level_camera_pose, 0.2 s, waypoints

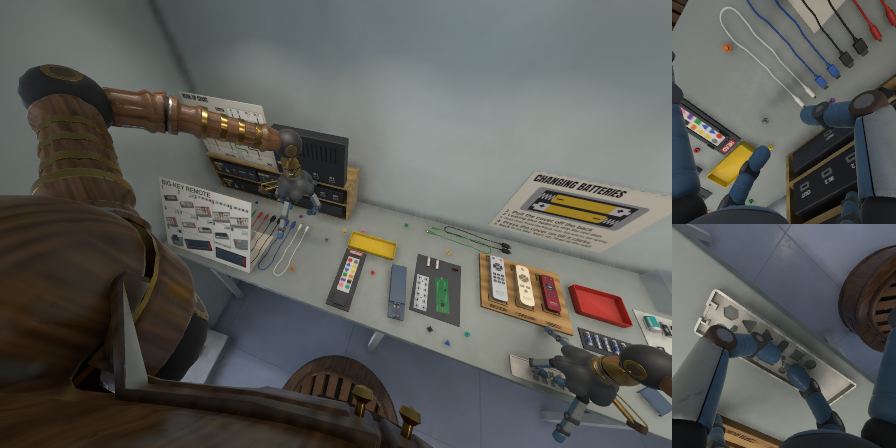R 651 830 56, 0 100 0, -90 0 44, 18, tips 0 -19 163, 146 0 157, 0 19 163, -146 0 157. L -142 648 581, -1 100 -1, -94 0 35, 60, tips 0 40 171, 146 0 158, 0 -40 171, -147 0 157. Base. Head 20 52. Camera 837, 0 78 62, 100 0 0
R663708264500600500410500544018t500500500i500500500m500500500r500500500 L465662395499600499406500535060t500500500i500500500m500500500r500500500 B500500500 E500500

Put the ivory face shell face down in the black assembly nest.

R663709264500600500410500544018r499500500 L465662396500600500406500535060r489500485 E499500
